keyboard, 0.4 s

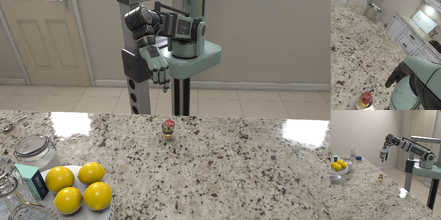R -33 454 776, 0 100 -1, 49 0 -87, 33, tips 15 13 124, 15 80 126, 6 43 74, -10 40 66. Camera 670, -2 59 81, 100 3 0

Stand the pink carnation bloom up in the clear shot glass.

> x1
